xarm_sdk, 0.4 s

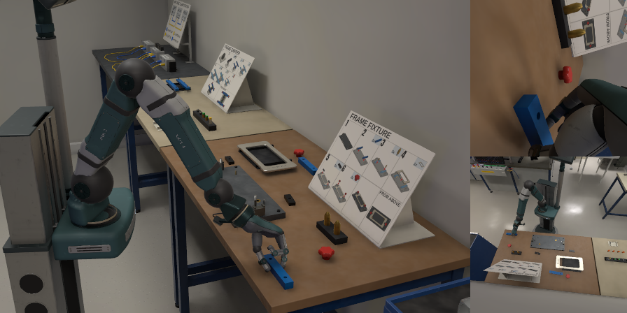R 545 -192 20, 17 -54 -82, 96 30 0, 14, tips 15 27 124, 15 68 125, 6 43 74. Base. Camera 378 -1374 807, 5 92 -38, 100 -6 0
arm.set_servo_cartesian([544.8, -191.9, 20.2, -179.9, 34.7, 107.3])
arm.set_gripper_position(127)
arm.move_thumb(15.1, 26.5, 124.1)
arm.move_index(15.0, 68.3, 125.1)
arm.move_middle(6.4, 43.4, 74.3)
base.move(0.0, 0.0, 0.0)

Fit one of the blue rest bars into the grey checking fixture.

arm.set_servo_cartesian([544.8, -191.9, 20.2, -180.0, 34.7, 107.3])
arm.set_gripper_position(59)
arm.move_thumb(15.1, 32.2, 123.2)
arm.move_index(15.1, 62.7, 124.3)
arm.move_middle(6.3, 43.4, 74.4)
base.move(-0.2, 0.0, 0.0)
